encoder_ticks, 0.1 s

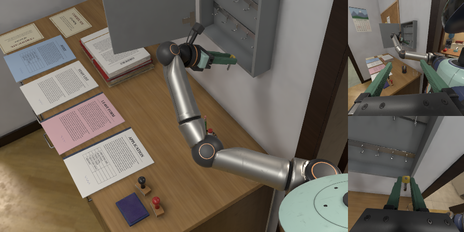R joints 94 1 53 60 45 99 48, 331 -578 1285, -67 -56 -48, -69 71 13, 22. L joints 56 28 14 133 -67 86 14, 269 111 1347, 12 -99 -7, -99 -13 5, 80. Torso joints 382. Camera 221 444 2206, 18 -63 -75, -97 -22 -6
3119,2064,2655,2736,2555,3178,2595,22,2689,2366,2206,3562,1290,3024,2212,80,382

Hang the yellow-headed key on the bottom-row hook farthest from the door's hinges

3105,2087,2632,2752,2562,3151,2663,18,2689,2366,2206,3562,1290,3024,2212,80,382
